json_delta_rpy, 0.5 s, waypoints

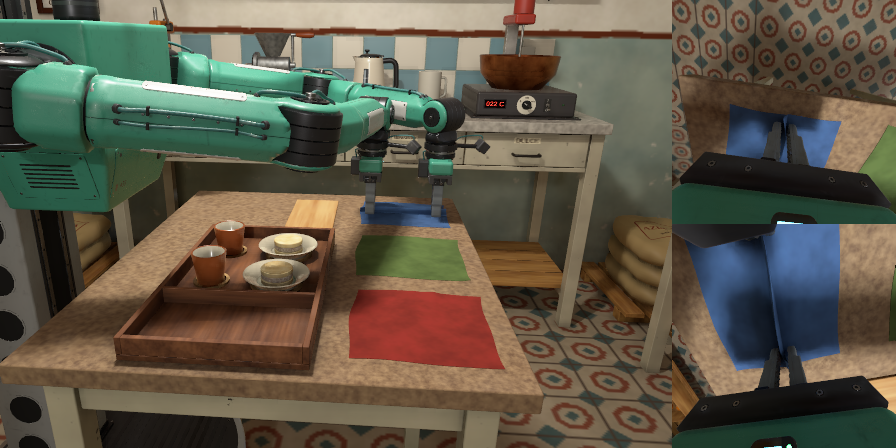R 559 210 13, 0 0 -100, -5 -100 0, 12. L 705 203 13, 0 0 -100, -5 -100 0, 10. Base. Camera 549 -914 373, -6 94 -34, 100 6 1

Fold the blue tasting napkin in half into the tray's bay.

{"right": {"position": {"x": 0.4, "y": 0.0, "z": -3.1}, "rotation": {"roll": -0.1, "pitch": 0.0, "yaw": 0.1}, "grip": 0.05}, "left": {"position": {"x": -0.4, "y": 0.3, "z": -5.2}, "rotation": {"roll": -0.1, "pitch": 0.1, "yaw": 0.0}, "grip": 0.06}, "base": {"forward": 0.1, "left": 0.1, "turn_left": 0.0}}
